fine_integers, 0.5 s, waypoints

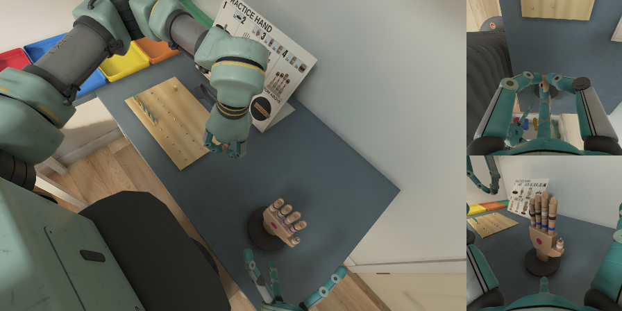R 357 -146 164, 77 64 0, 56 -66 -50, 142, tips 0 -109 127, 96 55 129, -96 55 129. L 398 127 223, -1 1 -100, 84 54 0, 11, tips 0 13 145, 11 -7 146, -13 -7 146. Base. Camera 199 -54 690, 38 29 -88, 75 -65 11
35672,-14597,16399,-17774,-1570,-14601,14210,0,-10910,12737,9563,5526,12856,-9562,5525,12857,39821,12660,22338,-15035,-27481,-66,1093,0,1259,14528,1077,-652,14552,-1328,-744,14568,0,0,0

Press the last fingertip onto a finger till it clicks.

35673,-14661,16384,-17782,-1583,-14596,14210,0,-10917,12729,9529,5502,12890,-9527,5501,12891,41974,-6186,26345,-15485,-27352,1,0,0,16,13849,-600,192,13550,436,235,13513,-11,10,2
